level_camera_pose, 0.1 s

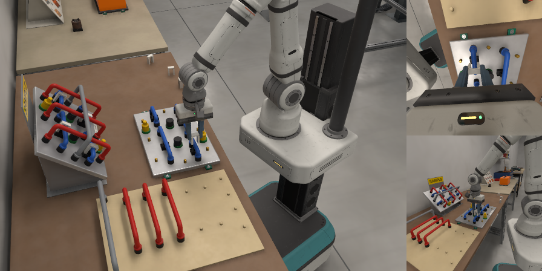R -29 888 1060, 0 100 0, -95 0 -31, 27. Base. Camera 978, 0 64 77, 100 0 0
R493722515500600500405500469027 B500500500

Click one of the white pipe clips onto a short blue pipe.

R492727515500600500405500469001
